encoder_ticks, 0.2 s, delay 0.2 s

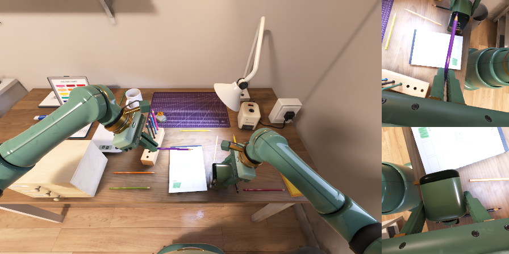R joints 22 32 -35 116 87 -110 -5, 375 -128 83, 1 38 -93, 100 -4 0, 66. L joints 49 44 -47 118 111 -101 -2, 409 120 208, -2 -50 -87, -100 3 0, 6. Torso joints 343. Base. Head 0 50. Camera 141 0 625, 64 0 -77, 0 -100 0
2303,2411,1645,3363,3041,800,1986,66,2606,2544,1510,3385,3309,900,2024,6,343,0,0,2048,2049,2617

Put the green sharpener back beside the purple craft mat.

2340,2431,1633,3398,3090,768,2045,56,2607,2544,1510,3385,3310,899,2024,0,343,0,0,2048,2049,2617
